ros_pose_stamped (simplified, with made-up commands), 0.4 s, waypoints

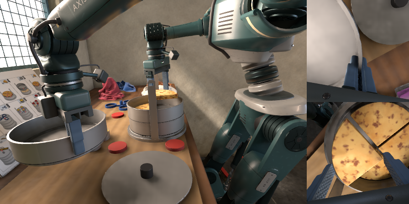R 349 7 157, -4 -6 -100, 51 85 -7, 87. L 514 363 127, 0 0 -100, -70 71 0, 3. Base. Camera 333 678 306, 6 -96 -28, -100 -5 -6
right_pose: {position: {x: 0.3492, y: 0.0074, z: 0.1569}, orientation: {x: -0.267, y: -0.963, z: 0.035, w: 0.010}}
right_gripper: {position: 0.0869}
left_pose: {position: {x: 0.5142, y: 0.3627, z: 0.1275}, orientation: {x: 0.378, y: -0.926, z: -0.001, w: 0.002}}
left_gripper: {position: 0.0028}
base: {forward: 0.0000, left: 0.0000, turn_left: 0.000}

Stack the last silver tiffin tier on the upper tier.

right_pose: {position: {x: 0.3477, y: 0.0061, z: 0.1314}, orientation: {x: -0.267, y: -0.963, z: 0.035, w: 0.010}}
right_gripper: {position: 0.0771}
left_pose: {position: {x: 0.5143, y: 0.3624, z: 0.1284}, orientation: {x: 0.378, y: -0.926, z: 0.002, w: 0.000}}
left_gripper: {position: 0.0000}
